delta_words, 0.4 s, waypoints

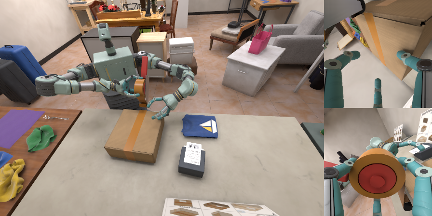R -162 515 680, 98 0 -21, -10 88 -47, 100, tips 0 -59 147, 51 27 147, -51 26 146. L -85 593 546, -83 47 -30, 44 88 15, 91, tips 0 56 147, 46 -26 147, -45 -26 146. Base. Camera 1561, -5 71 70, 100 7 0

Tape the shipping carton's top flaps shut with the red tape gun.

R left 6 up 14 near 28 tipaway 3 close 15t499533496i473480495m532472491 L left 1 up 7 tipaway 1 tipright 2 close 13t500494500i493503500m506504500 B500500500
